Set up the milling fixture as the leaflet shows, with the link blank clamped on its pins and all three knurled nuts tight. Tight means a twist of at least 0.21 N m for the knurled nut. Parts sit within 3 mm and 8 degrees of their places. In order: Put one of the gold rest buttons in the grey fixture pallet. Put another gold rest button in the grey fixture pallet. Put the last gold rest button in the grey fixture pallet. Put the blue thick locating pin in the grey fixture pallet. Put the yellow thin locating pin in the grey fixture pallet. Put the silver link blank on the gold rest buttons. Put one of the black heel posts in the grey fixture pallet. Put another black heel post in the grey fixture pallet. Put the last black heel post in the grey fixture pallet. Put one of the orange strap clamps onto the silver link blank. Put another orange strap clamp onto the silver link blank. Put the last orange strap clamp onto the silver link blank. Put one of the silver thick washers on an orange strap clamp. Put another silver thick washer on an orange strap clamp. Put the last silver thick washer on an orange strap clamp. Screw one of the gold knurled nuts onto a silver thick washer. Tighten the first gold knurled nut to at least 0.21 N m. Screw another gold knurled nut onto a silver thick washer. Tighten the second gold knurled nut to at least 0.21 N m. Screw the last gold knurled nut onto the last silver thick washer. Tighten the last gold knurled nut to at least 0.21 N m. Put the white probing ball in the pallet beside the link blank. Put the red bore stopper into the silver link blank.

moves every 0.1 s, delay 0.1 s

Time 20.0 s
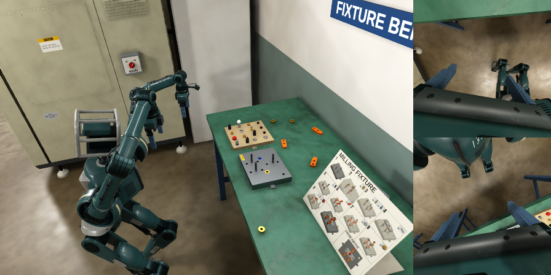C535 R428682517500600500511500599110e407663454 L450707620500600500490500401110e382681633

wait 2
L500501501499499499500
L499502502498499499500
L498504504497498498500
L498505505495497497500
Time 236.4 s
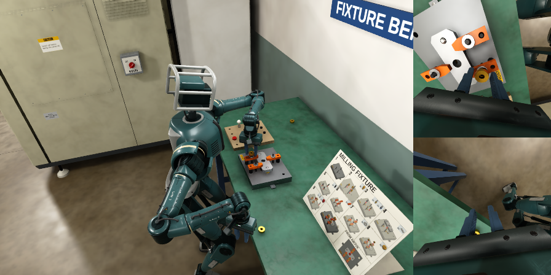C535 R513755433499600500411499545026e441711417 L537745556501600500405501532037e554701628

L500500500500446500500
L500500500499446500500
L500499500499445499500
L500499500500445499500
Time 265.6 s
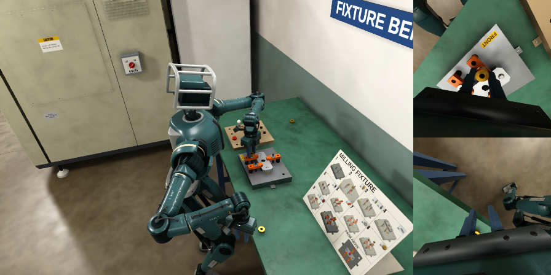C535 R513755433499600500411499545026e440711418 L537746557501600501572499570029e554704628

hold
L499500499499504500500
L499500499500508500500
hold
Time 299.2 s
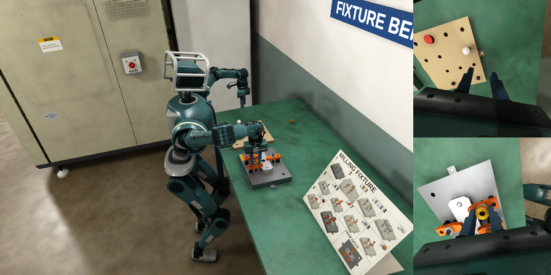C535 R541746539500600500400500500027e503659482 L536731665500600500529500596038e493696722

R501500499500555500500
R501500499500555500500e500501500
R501500499500555500500e500502499
R501500499500555500500
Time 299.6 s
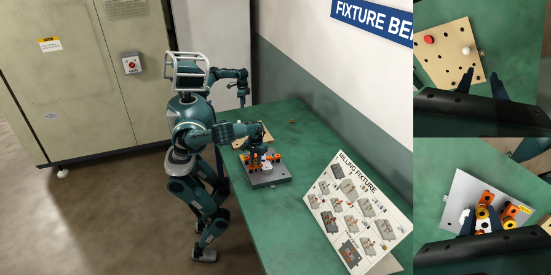C535 R540746539499600500429500570027e503658483 L536731665500600500529500596038e493696723

R500500499500555500500e500501499
R500500499500555500500
R500500499500555500500e500503498
R500500500500555500500e500503498
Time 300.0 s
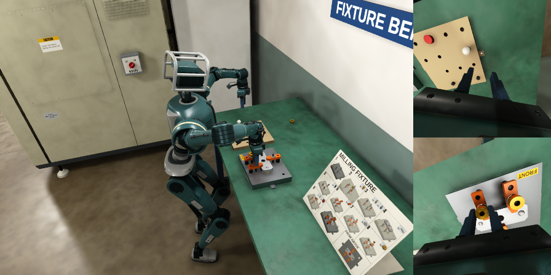C535 R540746539500600500499500600027e503658483 L537731665500600500529500596038e493696723

R500500500500554500500
R500500499500553500500e501501501
R500500499500554500500e500502499
R500500499500554500500
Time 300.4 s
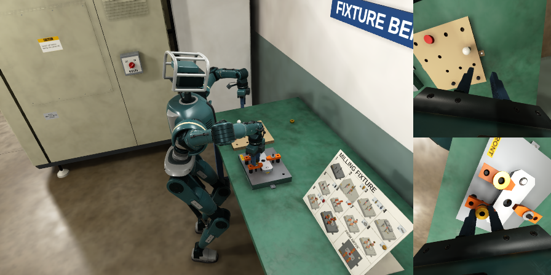C535 R540746539500600500570500572027e503658483 L537731665500600500529500596038e493696722

R500501499500554500500e500500500
R500501499500555500500e500501499
R500501499500551500500
R500501499500533500500
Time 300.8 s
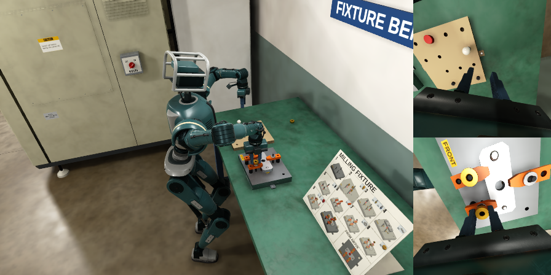C535 R541746539500600501600500502027e503658483 L537731665500600500529500596038e493696723

hold
R500500499500502500500
hold
R500500499500500500514
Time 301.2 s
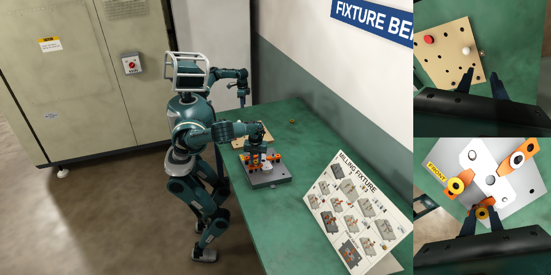C535 R541746539500600500596500473027e503656484 L537731665500600500529500596038e493696722

R500500499500500500510
hold
hold
R500500500500496500500
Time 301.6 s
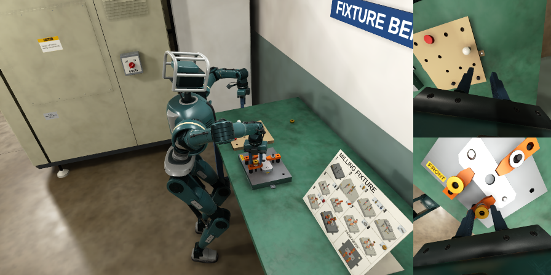C535 R541746539500600500596500473037e503656484 L537731665500600500529500596038e493696722

R500500500500478500500
R500500500500459500500
R500500500500448500500e502513492
R500500500500446500500
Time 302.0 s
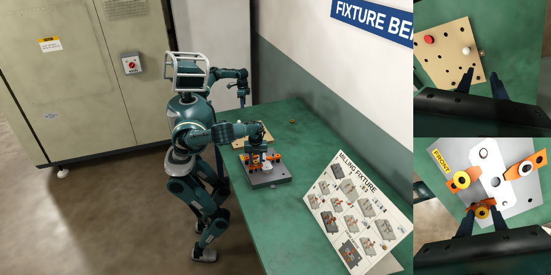C535 R541746539500600500600500503037e503658483 L537731665500600500529500596038e493696722

R500500500500446500500
R500500500500447500500
R500500500500446500500e502511495
R500501500500446500500
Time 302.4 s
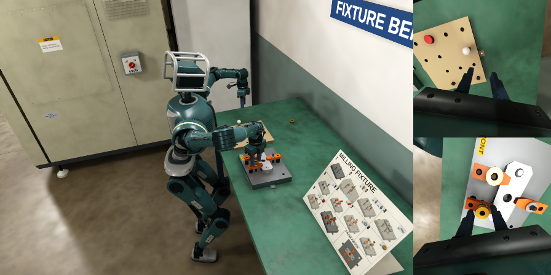C535 R540746539500600501570500572037e503662480 L537731665500600500529500596038e493696722

R500501500500445500500
R500500500500446500500e501508496
R500500500500446500500
R500500500500446500500
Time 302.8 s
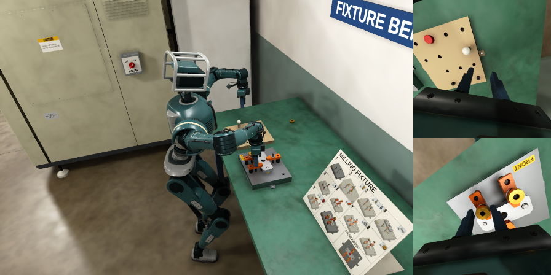C535 R540746539500600500499500600037e504666478 L537731665500600500529500596038e493696722

R500500500500446500500e501499502
R500500501500445500500
R500500500500446500500
R500500500500446500500
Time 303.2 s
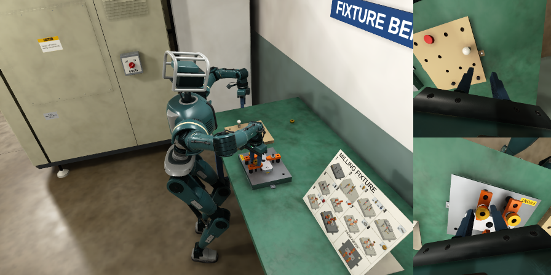C535 R540746539500600500429500570037e504667478 L537731665500600500529500596038e493696723

R500500500500447500500e500498502
R500500500500446500500
R500500500500446500500
R500500500500445500500
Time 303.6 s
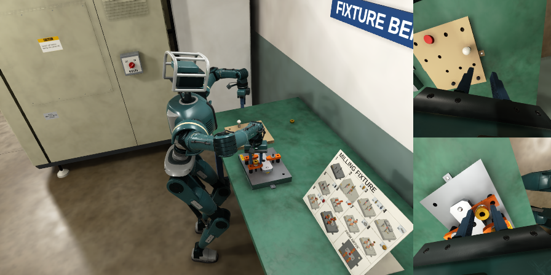C535 R541746538499600500400499501037e504667478 L536731665500600500529500596038e493697722

R500500500500446500500e500497501
R500500500500447500500
R500500500500446499500
R500500500500446500500
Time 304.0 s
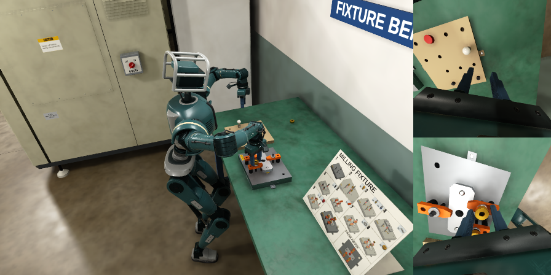C535 R541746539500600499428499430037e504667478 L537731665500600500529500596038e493696722

R500500500500446500500e500497502
R501500500500446500500
R500500500500445500500
R500500500500449500500
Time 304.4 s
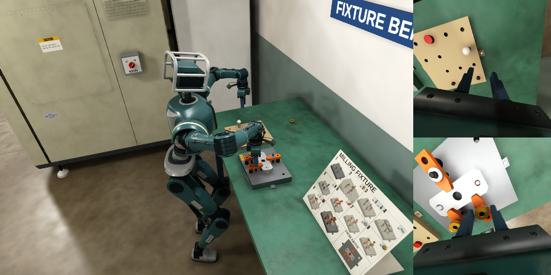C535 R541746539500600499497499400037e504667478 L537731665500600500529500596038e493696722

R500500500500467500500
hold
hold
R501500500500500500463
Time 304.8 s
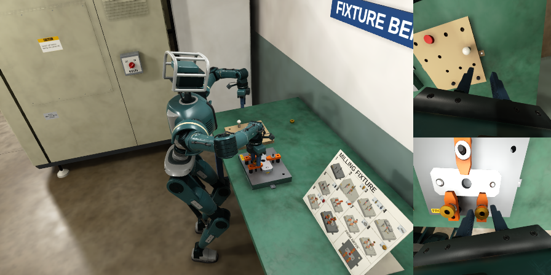C535 R541746539500600500545500411037e505668477 L537731665500600500529500596038e493696722

hold
R500500500
hold
R500500499500504500500
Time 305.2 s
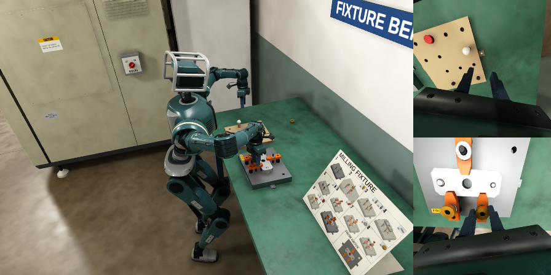C535 R541746539500600500545500411027e505668477 L537731665500600500529500596038e493696723

R500500499500522500500
R500500499500542500500
R500500499500552500500
R500500499500555500500e499494502
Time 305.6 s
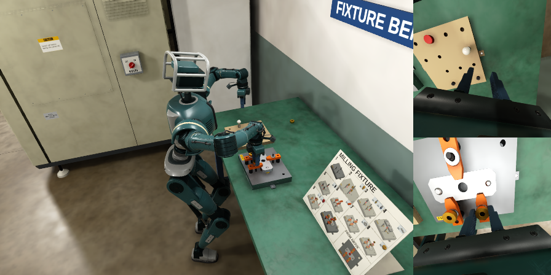C535 R541746539500600500517500402027e505667478 L537731665500600500529500596038e493696722

R500500499500555500500
R500500499500555500500
R500500499500554500500
R500500500500554500500
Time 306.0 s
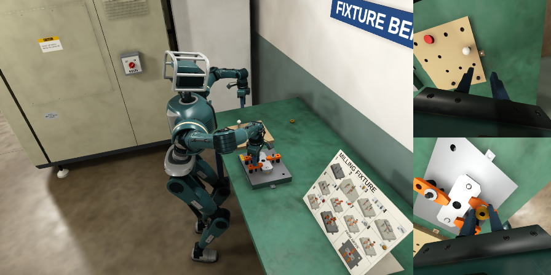C535 R541746539500600500443500418027e504664479 L537731665500600500529500596038e493696723

R500500500500554500500e499492505
R500500500500554500500
R500500500500554500500
R500500500500554500500
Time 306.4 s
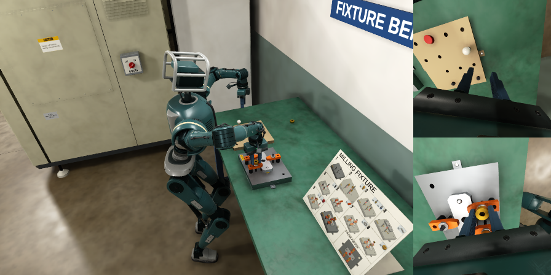C535 R541746538500600500402500482027e503660481 L536731665500600500529500596038e493696723

R500500500500555500500e500499501
R500500500500554500500e500502499
R500500500500554500500e500500501
R500500500500554500500e501501500
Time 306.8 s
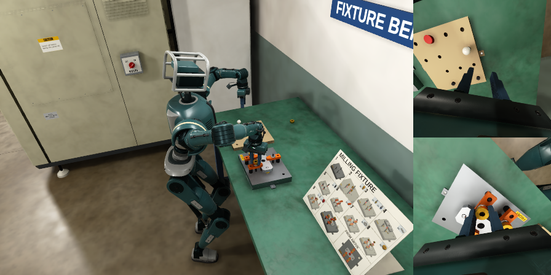C535 R540746538500600500417500556027e503658482 L537731665500600500529500596038e493696723

R501500500500554500500
R501500500500554500500e501501500
R501500499500554500500e500503498
R501500499500555500500e499501499
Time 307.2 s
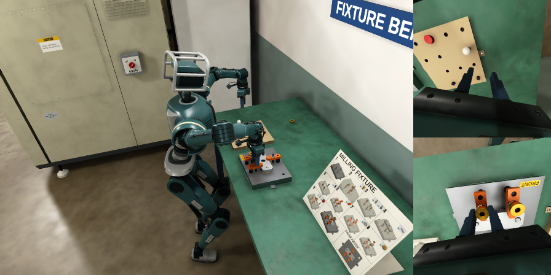C535 R540746539500600500480500598027e503658483 L536731665500600500529500596038e493696723

R501500499500554500500e500502499
R501500499500554500500
R501500499500554500500e500501499
R501500498500555500500e500503498
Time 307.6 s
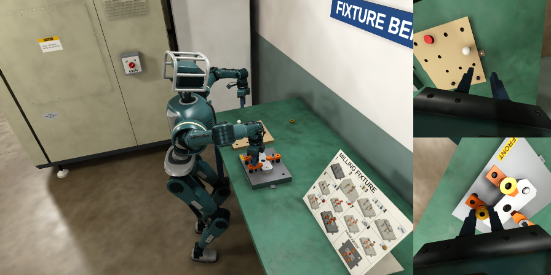C535 R540746539500600500554500584027e503658483 L536731665500600500529500596038e493696723

R501500498500555500500
R501500498500554500500
R501500498500554500500e498489507
R501500498499551500500
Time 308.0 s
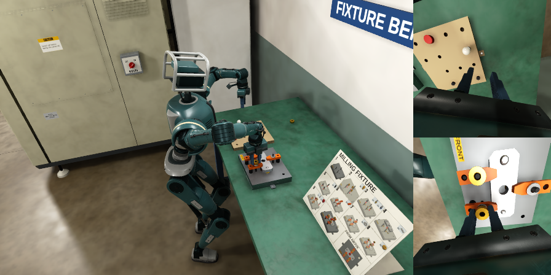C535 R540746540500600501598500521027e503657484 L536731665500600500529500596038e493696723

R501500498499533500500
hold
hold
hold
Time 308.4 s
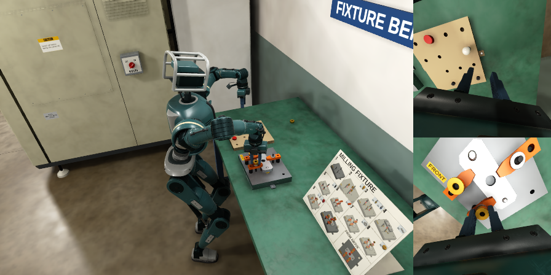C535 R541746540500600501596500473027e503654486 L536731665500600500529500596038e493696723

R500500498500500500514
R500500498500500500510
hold
hold
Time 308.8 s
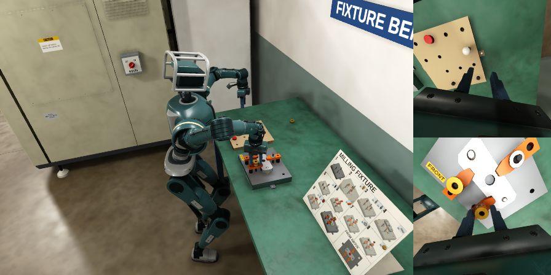C535 R541746539501600501596500473037e503654486 L537731665500600500529500596038e493696723

R500500500499488500500
R500500500499468500500
R500500500500452500500e502513491
R500500500500446500500
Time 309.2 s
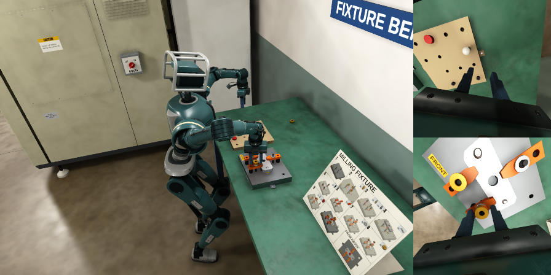C535 R541746539500600500600500492037e503655485 L537731665500600500529500596038e493696723

R500500500500446500500
R500500500500446500500
R500500500500446501500e502513493
R500500500500447501500
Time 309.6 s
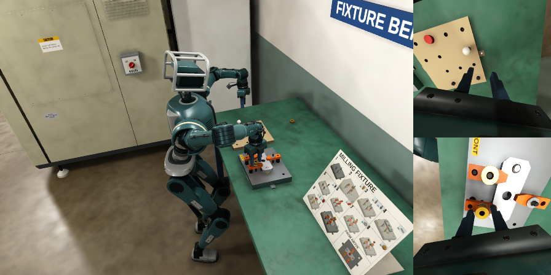C535 R540746539500600500576500565037e503659482 L537731665500600500529500596038e493696723

R500500500500447500500
R500500500500446500500
R500500500500446500500e501510494
R500500500500446500500
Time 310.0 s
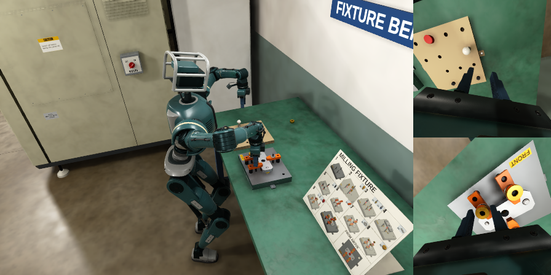C535 R540746539499600500510500600037e504663480 L537731665500600500529500596038e493696722

R499501500500446500500
R500500500500446500500
R500500500500446500500
R500500500500446500500e500500500
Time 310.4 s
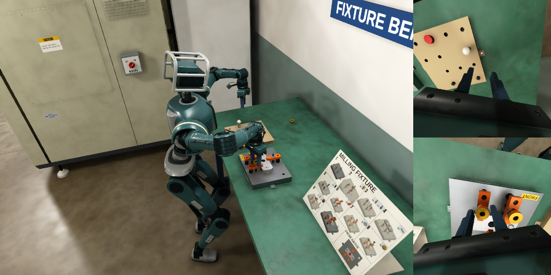C535 R540746539499600500438500578037e504667478 L537731665500600500529500596038e493696722

R500500500500446500500
R501499500500446500500
R501500500500446500500
R500500500500446500500e500497501
